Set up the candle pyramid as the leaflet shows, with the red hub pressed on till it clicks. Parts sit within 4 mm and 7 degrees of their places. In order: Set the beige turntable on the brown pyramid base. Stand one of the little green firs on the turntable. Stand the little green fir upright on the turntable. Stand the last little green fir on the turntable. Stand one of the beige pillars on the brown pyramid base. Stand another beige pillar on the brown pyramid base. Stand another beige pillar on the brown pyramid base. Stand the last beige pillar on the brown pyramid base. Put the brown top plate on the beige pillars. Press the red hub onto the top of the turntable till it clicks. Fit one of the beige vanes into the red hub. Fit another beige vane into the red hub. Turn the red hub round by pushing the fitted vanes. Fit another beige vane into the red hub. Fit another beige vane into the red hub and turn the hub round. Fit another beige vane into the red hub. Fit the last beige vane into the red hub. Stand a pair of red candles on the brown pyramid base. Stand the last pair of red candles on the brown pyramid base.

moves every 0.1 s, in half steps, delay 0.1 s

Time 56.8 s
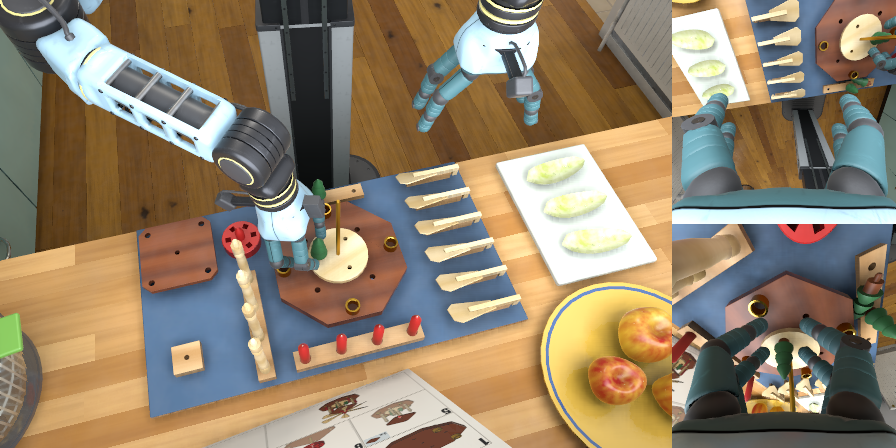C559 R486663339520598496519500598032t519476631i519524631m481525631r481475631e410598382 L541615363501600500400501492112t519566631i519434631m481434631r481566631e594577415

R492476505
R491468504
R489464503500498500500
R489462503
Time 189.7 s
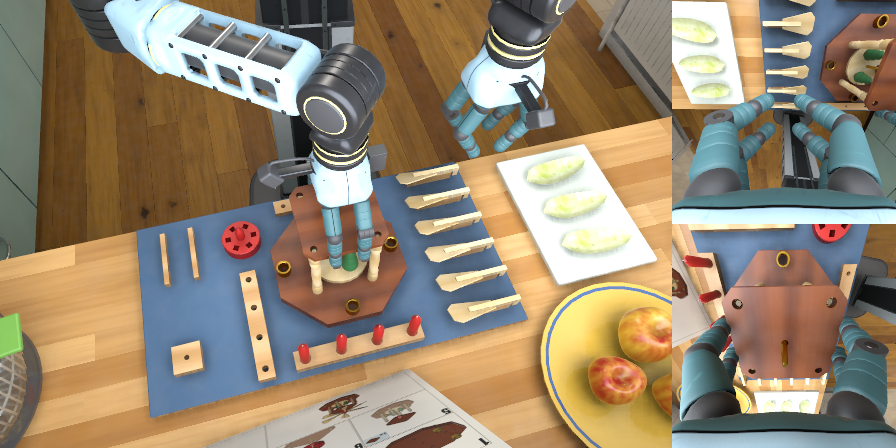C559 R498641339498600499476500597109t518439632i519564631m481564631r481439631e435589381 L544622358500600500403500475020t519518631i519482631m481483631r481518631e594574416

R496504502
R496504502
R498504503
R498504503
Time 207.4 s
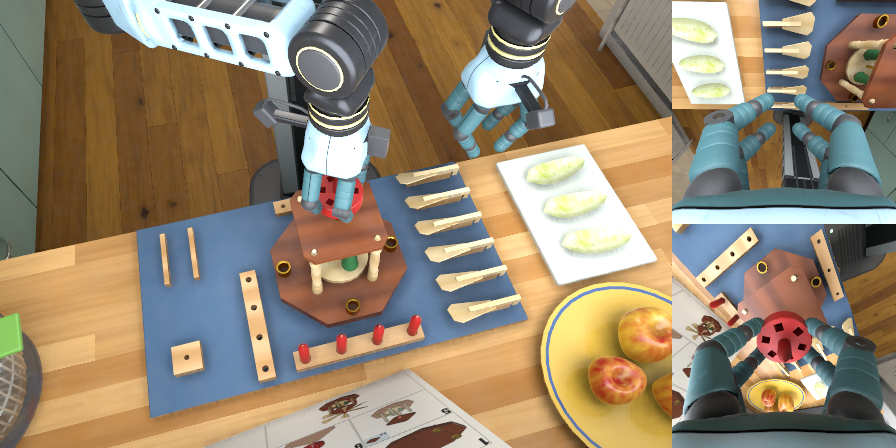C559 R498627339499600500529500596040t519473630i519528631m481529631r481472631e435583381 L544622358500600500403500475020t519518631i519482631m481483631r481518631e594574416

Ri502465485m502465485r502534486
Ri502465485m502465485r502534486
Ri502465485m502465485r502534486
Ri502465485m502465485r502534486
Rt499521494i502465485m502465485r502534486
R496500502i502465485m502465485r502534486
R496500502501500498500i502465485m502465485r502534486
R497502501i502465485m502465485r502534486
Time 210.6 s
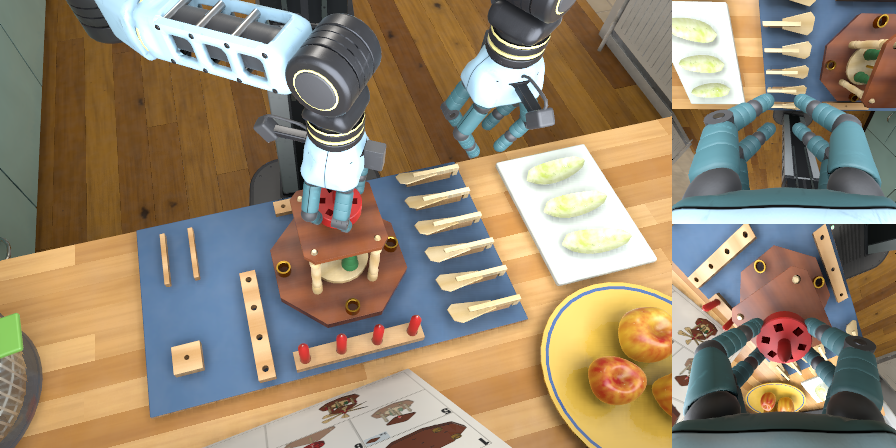C559 R498632339501600500529500596040t519472630i519528631m481529631r481472631e434586381 L544622358500600500403500475020t519518631i519482631m481483631r481518631e594574416

R498498503i503465485m503465485r503534486
Ri503465485m503465485r503534486
Ri503465485m503465485r503534486
Ri503465485m503465485r503534486
R496496502i503465485m503465485r503534486
Ri503465485m503465485r503534486
R496494502i503465485m503465485r503534486
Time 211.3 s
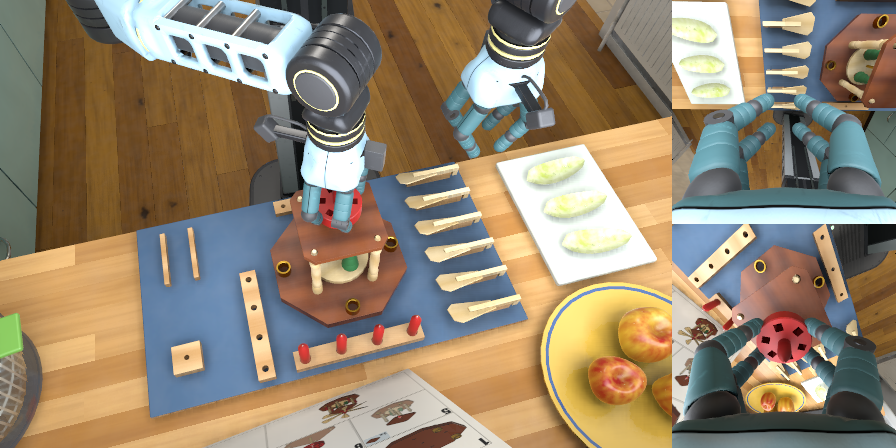C559 R498632339501600500529500596040t519472630i519528631m481529631r481472631e434585381 L544622358500600500403500475020t519518631i519482631m481483631r481518631e594574416

R498494503i503465485m503465485r503534486
Ri503465485m503465485r503534486
Ri503465485m503465485r503534486
R498496503i503465485m503465485r503534486
Ri503465485m503465485r503534486
Ri503465485m503465485r503534486
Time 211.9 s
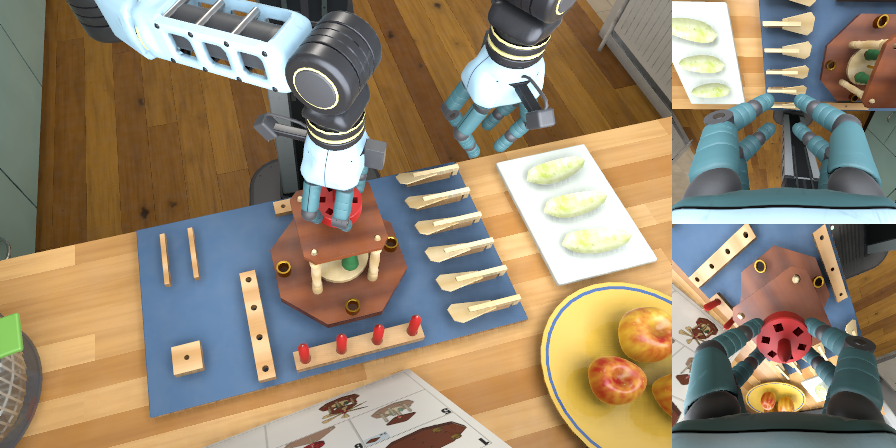C559 R498632339501600500529500596040t519472630i519528631m481529631r481472631e434585381 L544622358500600500403500475020t519518631i519482631m481483631r481518631e594574416

R498498503i503465485m503465485r503534486
Ri503465485m503465485r503534486
Ri503465485m503465485r503534486
Ri503465485m503465485r503534486
Ri503465485m503465485r503534486
Ri503465485m503465485r503534486
Ri503465485m503465485r503534486
Ri503465485m503465485r503534486
Ri503465485m503465485r503534486
Ri503465485m503465485r503534486
Ri503465485m503465485r503534486
Ri503465485m503465485r503534486
R498500503i503465485m503465485r503534486
Ri503465485m503465485r503534486
R497502505i503465485m503465485r503534486
Ri503465485m503465485r503534485
R496502502i503465485m503465485r503534485
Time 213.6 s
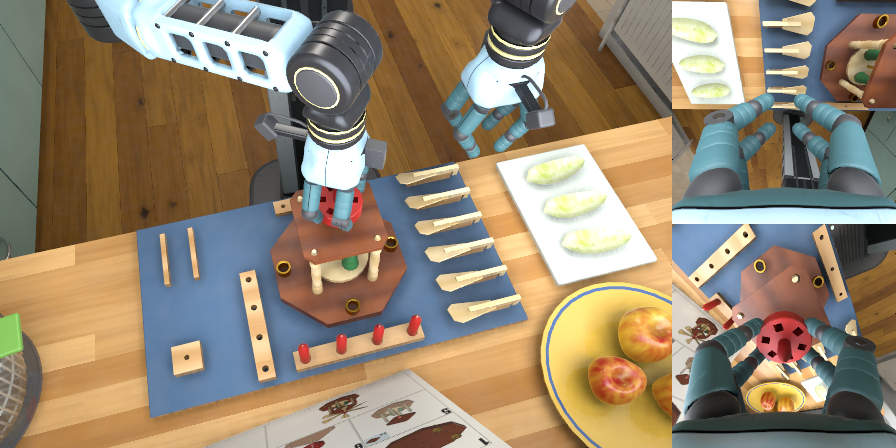C559 R498632339501600500529500596040t519472630i519528631m481529631r481472631e434585381 L544622358500600500403500475020t519518631i519482631m481483631r481518631e594574416

R496502502i503465485m503465485r503534486
Ri503465485m503465485r503534486
R498502503i503465485m503465485r503534486
Rt499521494i503465485m503465485r503534486
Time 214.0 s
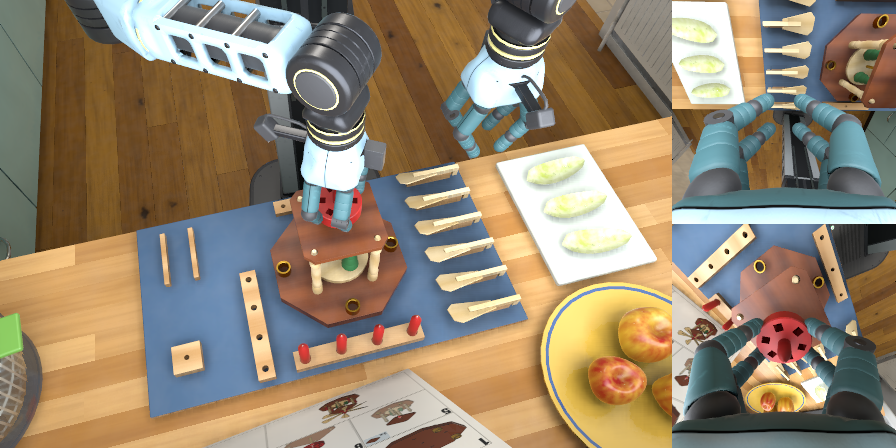C559 R498632339501600500529500596040t519472630i519528631m481529631r481472631e434586381 L544622358500600500403500475020t519518631i519482631m481483631r481518631e594574416

Ri503465485m503465485r503534485
Ri503465485m503465485r503534485
R496498502i503465485m503465485r503534486
Ri503465485m503465485r503534486
Ri503465485m503465485r503534486
Ri503465485m503465485r503534486
R498500503i503465485m503465485r503534486
Ri503465485m503465485r503534486
Rt499516496i503473490m503473490r503527490
Rt500505499i501490498m501490498r501509498
Rt500499500i500501500m500501500r500499500
Rt500497500i500503500m500503500r500497500
Rt500495500i500505500m500505500r500496500
Rt500485500i500514500m500514500r500486500
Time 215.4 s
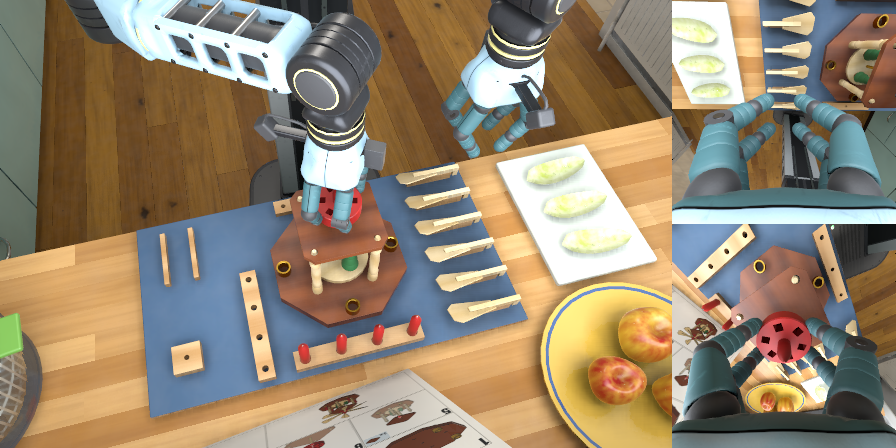C559 R498632339501600500529500596044t519470630i519530631m481531631r481470631e434586381 L544622358500600500403500475020t519518631i519482631m481483631r481518631e594574416

Rt500485500i500515500m500514500r500484500
Rt500491500i500510500m500509500r500489500
Ri500504500r500496500
hold
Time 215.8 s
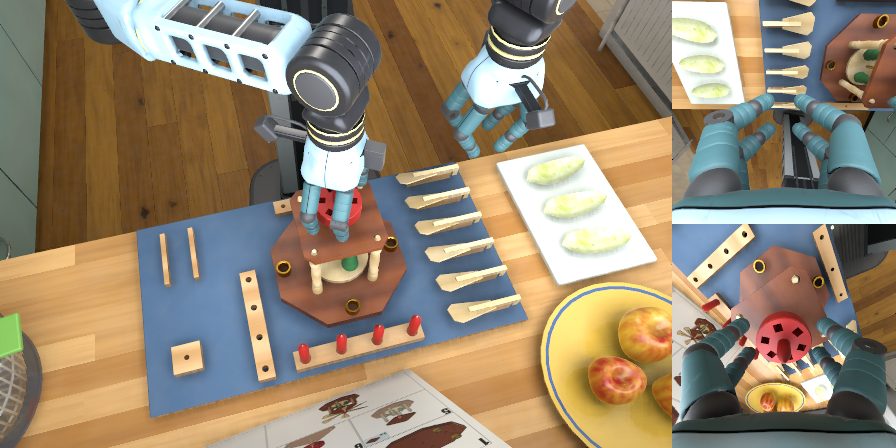C559 R498633339501600500529500596071t519456631i519543631m481543631r481456631e433586381 L544622358500600500403500475020t519518631i519482631m481483631r481518631e594574416

Ri500499500r500501500
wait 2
R498494503
R499490502
R498484503
R495478504i500501500
R488472504498498499500
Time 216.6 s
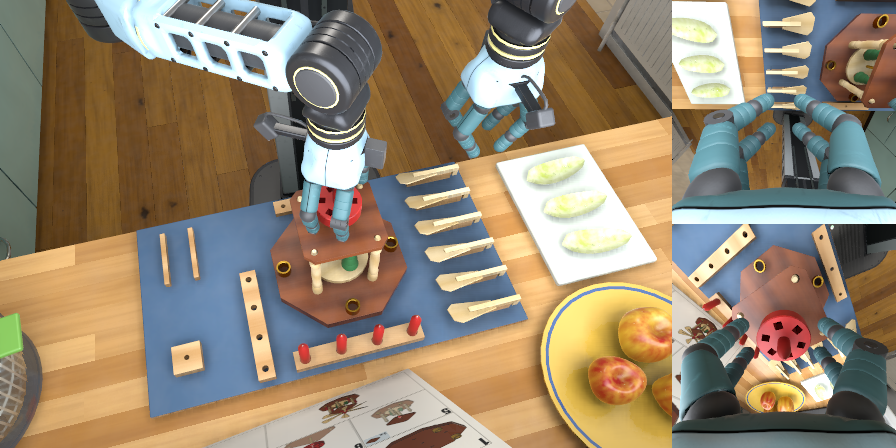C559 R498631339501600500529500596070t519456631i519543631m481543631r481456631e434585381 L544622358500600500403500475020t519518631i519482631m481483631r481518631e594574416

R479468503t500498500i500502500m500502500r500498500
R465472504499494497500i500502500
R452476505499492494500t500496500i500504500m500505500r500495500
R435482506500490493500i500504500r500496500
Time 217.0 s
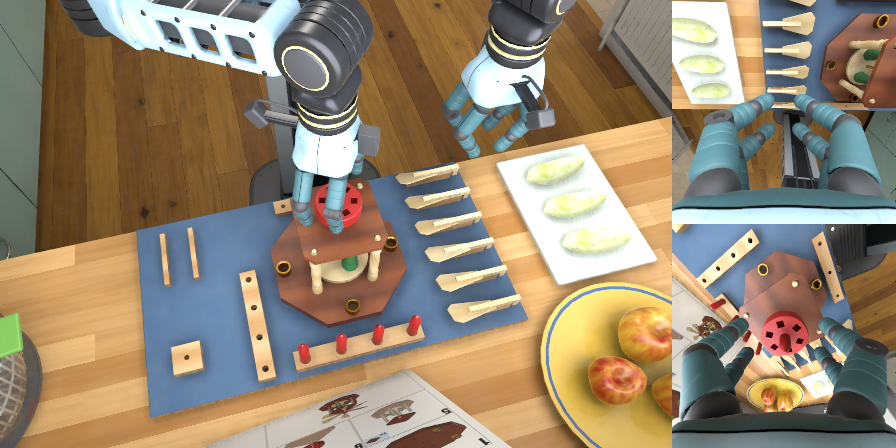C559 R495626339502600499528500596073t519455631i519544631m481544631r481456631e431583380 L544622358500600500403500475020t519518631i519482631m481483631r481518631e594574416

R422486508498490492500t500495500i500505500m500505500r500495500
R416488509498488492500i500504500m500504500r500496500
R414490510498486492500t500495500i500505500m500505500r500495500
R416488509501486491500i500505500m500504500r500496500
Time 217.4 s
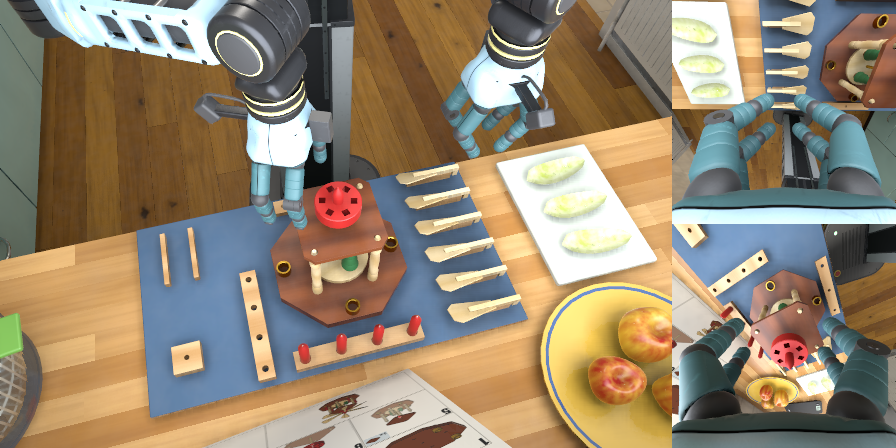C559 R483624340507600498522501598082t519451631i519549631m481549631r481451631e416584381 L544622358500600500403500475020t519518631i519482631m481483631r481518631e594574416

R420486507501486491500t500495500i500505500m500505500r500495500
R421486505501488491500i500505500m500504500r500496500
R421488505500488493500t500495500i500505500m500505500r500495500
R430492506500490493500
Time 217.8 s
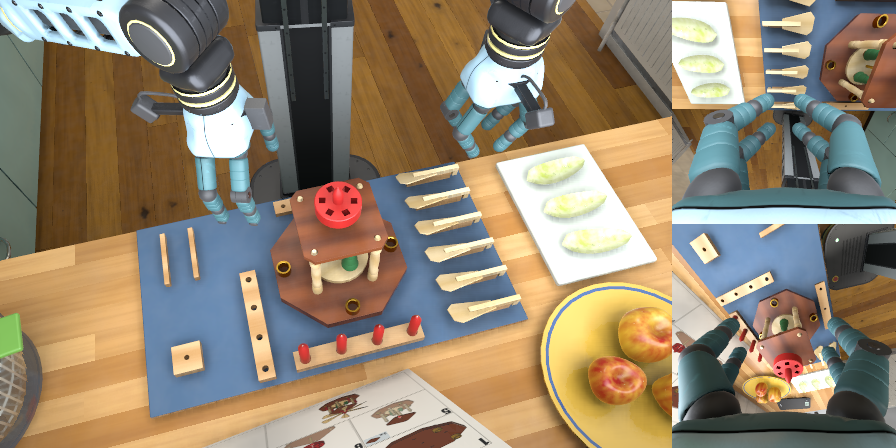C559 R470621341512599498513500599092t519446631i519554631m481554631r481446631e401585384 L544622358500600500403500475020t519518631i519482631m481483631r481518631e594574416

R440494505499490494500m500503500r500497500
R457494504
R472494504499496497500
R486496503
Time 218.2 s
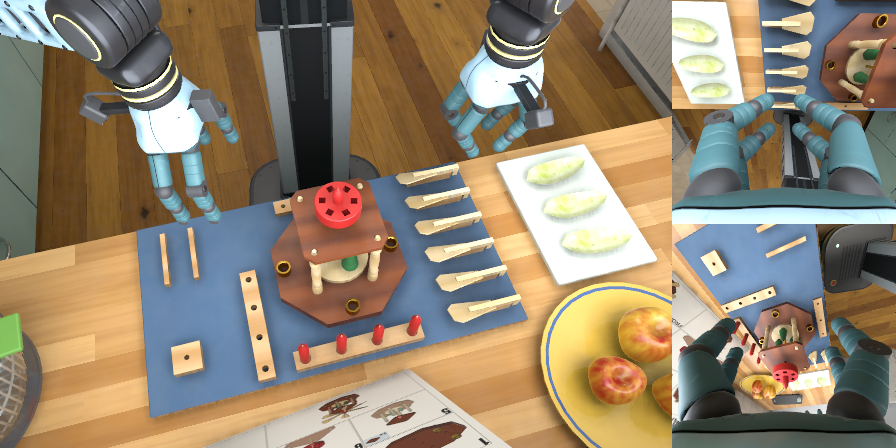C559 R459620342516599498507501600099t519442631i519557631m481558631r481442631e392586388 L543622358500600500403500475020t519518631i519482631m481483631r481518631e594574416

R493498503
hold
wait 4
R502500501
hold
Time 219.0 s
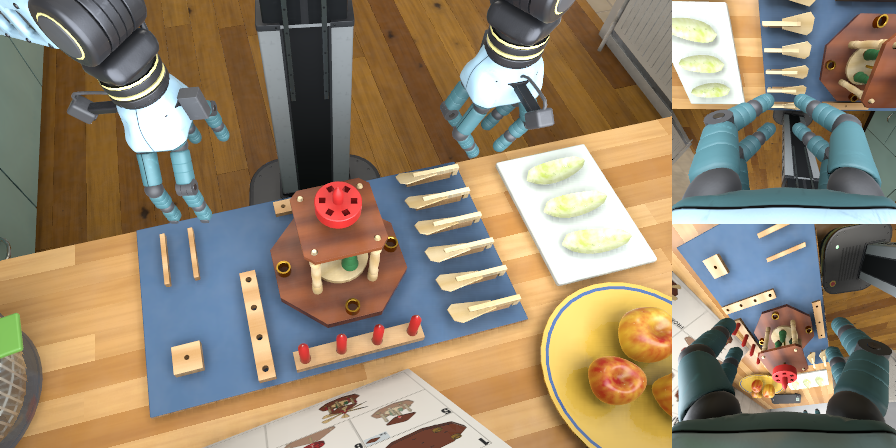C559 R457620342517599498507501600099t519442631i519558631m481558631r481442631e390587389 L544622358500600500403500475020t519518631i519482631m481483631r481518631e594574416

hold
hold
R500498504 L500502500499504502500
L502504497497508501500
L504508490496514502500
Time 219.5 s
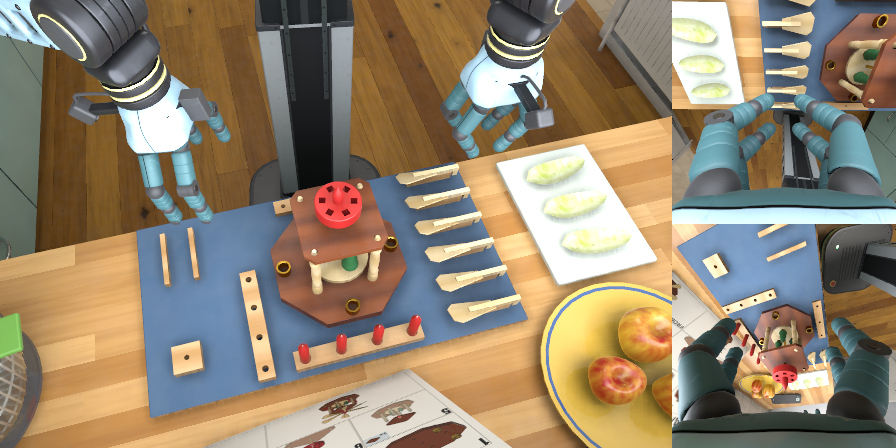C559 R457620342517599498507501600099t519442631i519558631m481558631r481442631e391587389 L544622358500600500403500475020t519518631i519482631m481483631r481518631e594574416

L507512485493522503500
L508518479490530505500
L510524473489538507500
L510526469486542508500
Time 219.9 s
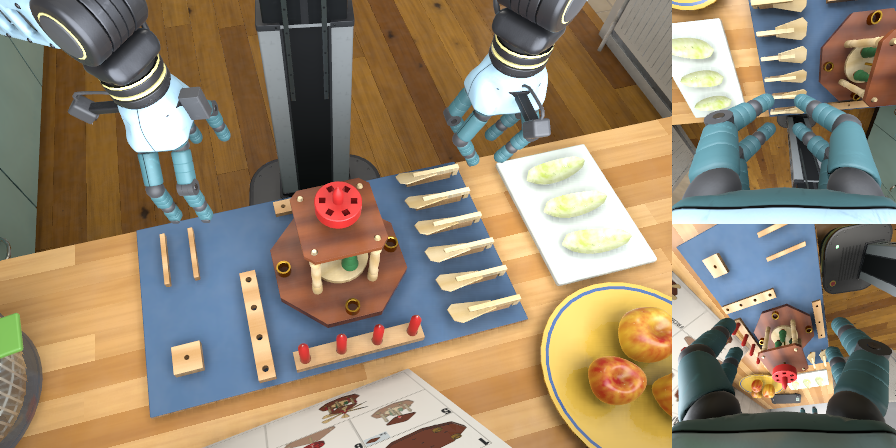C559 R457620342517599498507501600099t519442631i519558631m481558631r481442631e391587389 L545624355498600496401498487020t519518631i519482631m481483631r481518631e595576416

L510526469486544508500
L511526467486544508500
L513528468486544508500
L513526468486544508500
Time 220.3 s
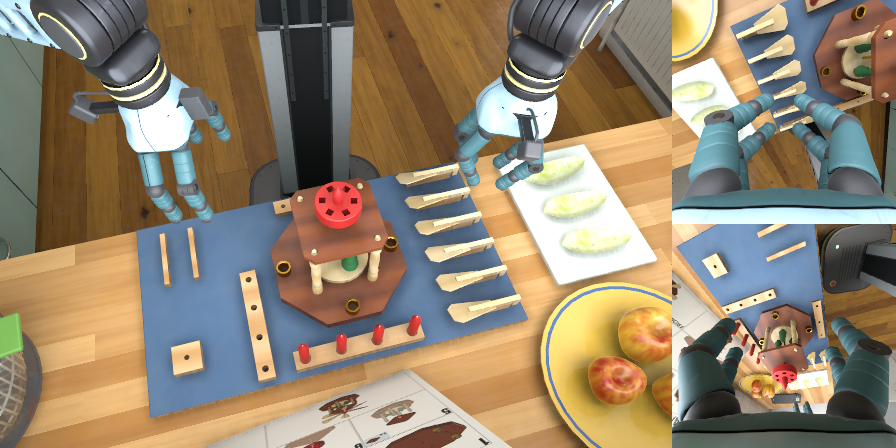C559 R457620342517599498507501600099t519442631i519558631m481558631r481442631e391587389 L546629349492599490401493514020t519518631i519482631m481483631r481518631e596579417

L513526468486544508500
L513526468486544508500
L513528468486544508500
L513528468486544508500
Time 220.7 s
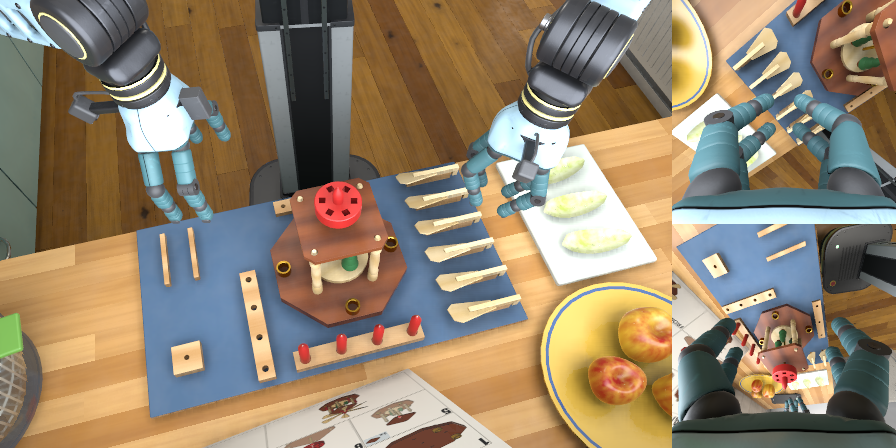C559 R457620342517599498507501600099t519442631i519558631m481558631r481442631e390587389 L549634343483598486409490540020t519518631i519482631m481483631r481518631e596583417

L511526467486544508500
L511526467484544507500
L511528467484544507500
L511530467486544508500
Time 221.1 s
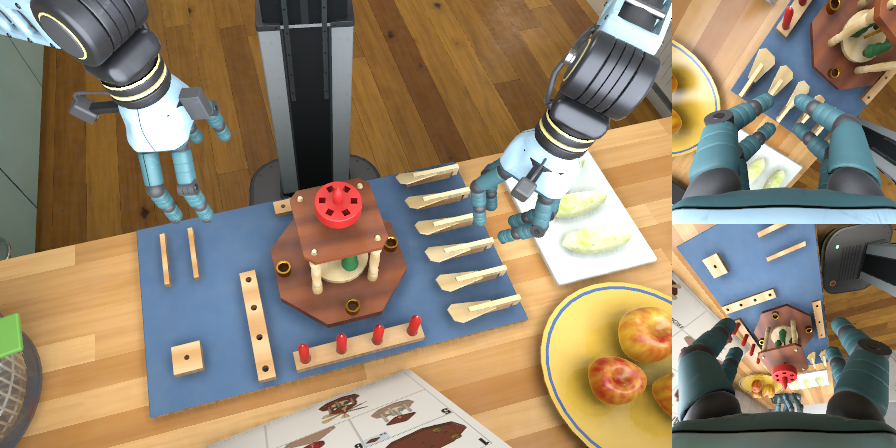C559 R457620342517599498507501600099t519442631i519558631m481558631r481442631e390587389 L551639336475595484424491564020t519518631i519482631m481483631r481518631e596586415

L511528467486544508500e482516477
L511528467486544508500
L511528467486544508500
L511530467486542508500
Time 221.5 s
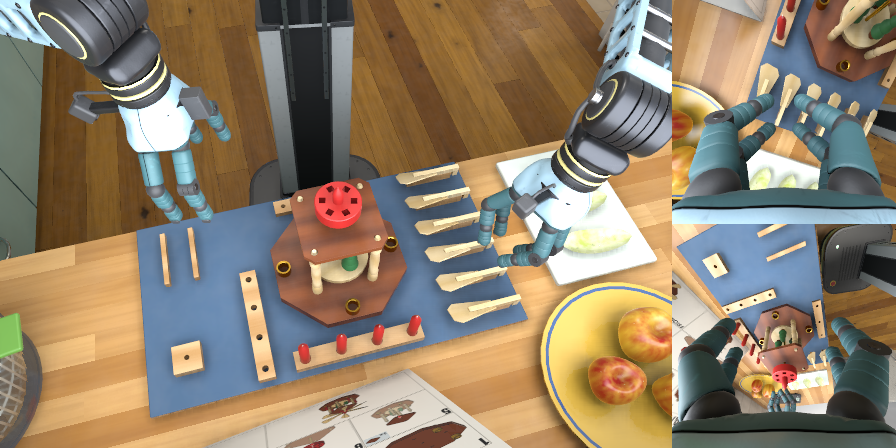C559 R457620342517599498507501600099t519442631i519558631m481558631r481442631e390586389 L553645330466593484445493583020t519518631i519482631m481482631r481518631e593590412

L510534469487540506500
L508538472488534504500
L504542479491526504500
L501548487493516503500
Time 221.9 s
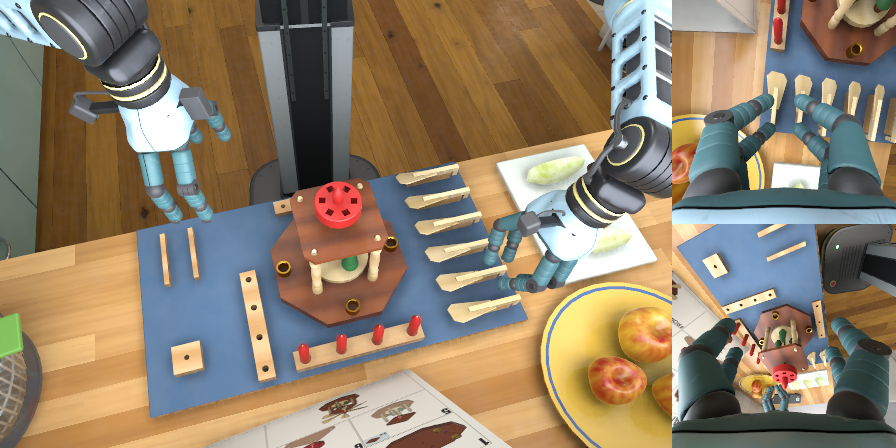C559 R457620342517599498507501600099t519442631i519558631m481558631r481442631e390586389 L555651324458590487467498594020t519518631i519482631m481482631r481518631e587594407

L498550492494510501500
L499552494
L497548498
L496538500
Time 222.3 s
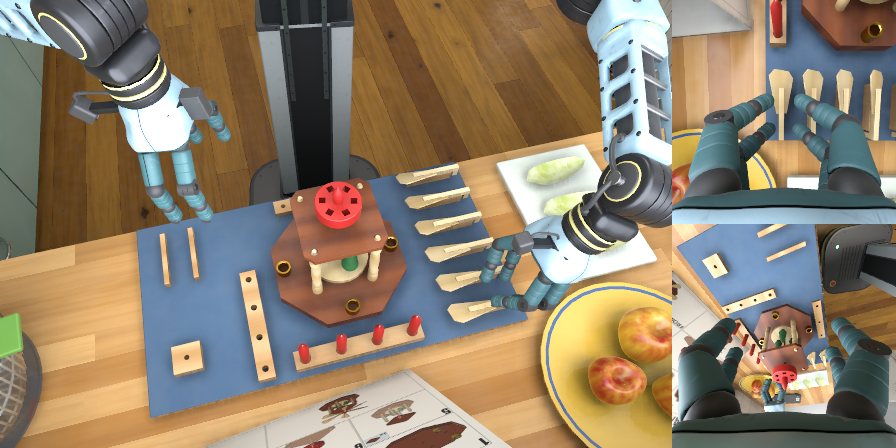C559 R457620342517599498507501600099t519442631i519558631m481558631r481442631e390586389 L555660321455589488475500597020t519518631i519482631m481482631r481518631e583599404

L496530502
L498522503
L500516504
L501510503
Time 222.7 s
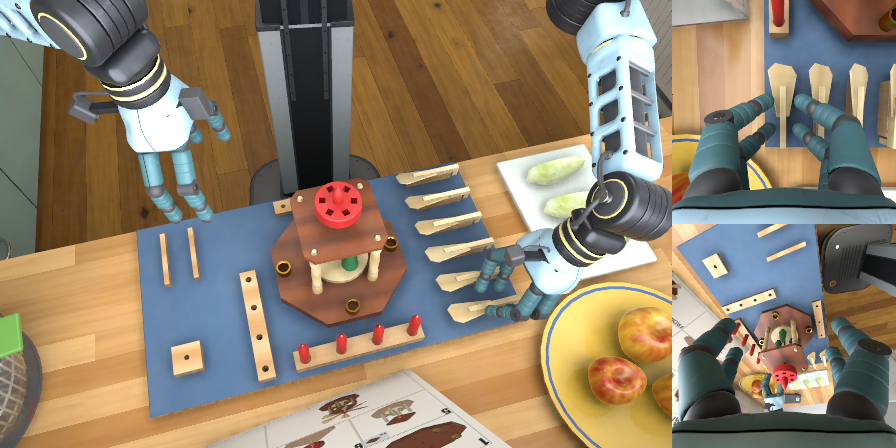C559 R457620342517599498507501600099t519442631i519558631m481558631r481442631e390586389 L555666321456589488475501597020t519518631i519482631m481482631r481518631e581602403

L499504502
L499502502
hold
hold
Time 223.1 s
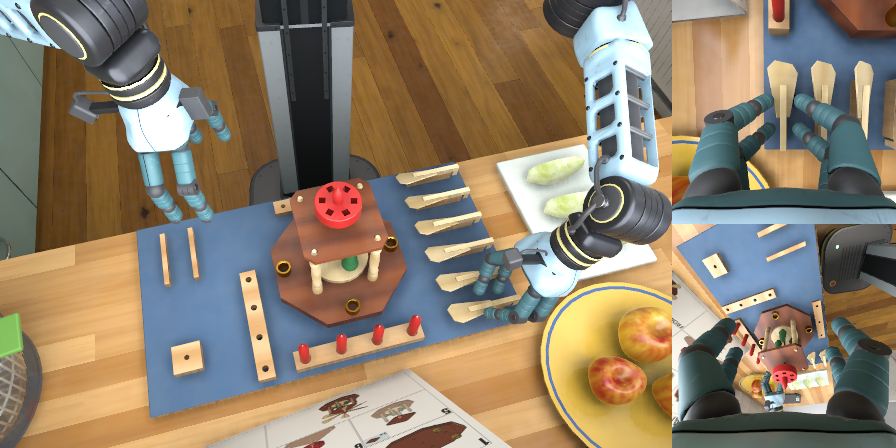C559 R457620342517599498507501600099t519442631i519558631m481558631r481442631e390586389 L555667321456589488475501597020t519518631i519482631m481482631r481518631e580602403

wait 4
Lt500499500i500501500r500499500
L498498503
Lt500498499i500503499m500503499r500497499
L498500503t500495498i500508497m500509497r500492497
Lt500498499i500502499m500503499r500498499
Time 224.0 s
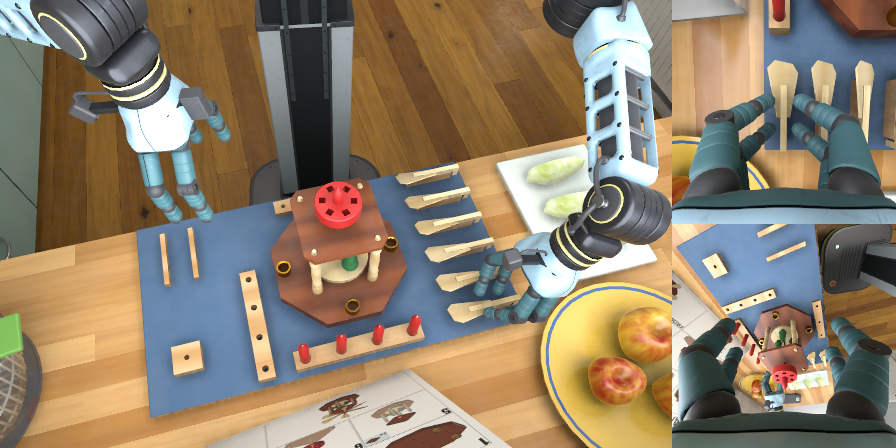C559 R457620342517599498507501600099t519442631i519558631m481558631r481442631e390586389 L555668321456589488475501597017t519517631i519484631m481483631r481517631e580602403

L498502503t500496499i500506498m500505498r500494498
Lt500495498i500508497m500507497r500492497
Lm500508497
Lt500503502i500497502m500498502r500503502
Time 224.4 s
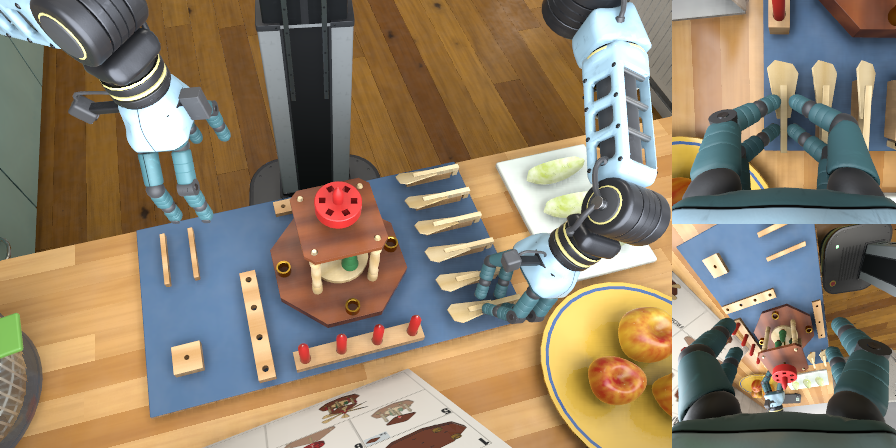C559 R457620342517599498507501600099t519442631i519558631m481558631r481442631e390586389 L554668321456589488475501597004t519511629i519491628m481489628r481511628e580603402

Li500492504m500494503r500506503
Lt500501503i500497504
Lt500497501
Lt500495500i500504500
